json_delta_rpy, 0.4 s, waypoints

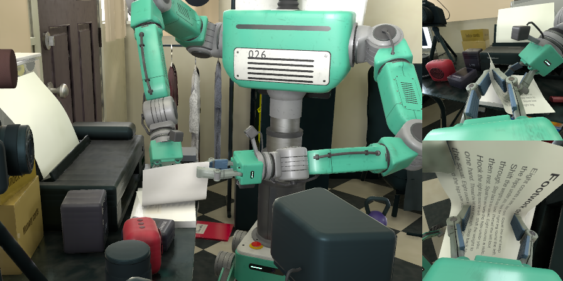R 634 -111 30, 51 37 -77, 58 -81 -1, 79. L 633 -40 103, 58 -82 0, -80 -57 17, 3. Base. Camera 1575 359 448, -90 -36 -26, -37 93 1

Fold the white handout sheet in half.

{"right": {"position": {"x": -0.7, "y": -1.4, "z": -7.1}, "rotation": {"roll": -0.8, "pitch": 0.1, "yaw": 0.1}, "grip": 0.67}, "left": {"position": {"x": -11.4, "y": -8.7, "z": 5.4}, "rotation": {"roll": 8.4, "pitch": -11.6, "yaw": -0.9}, "grip": 0.01}, "base": {"forward": -0.1, "left": -0.1, "turn_left": 0.0}}
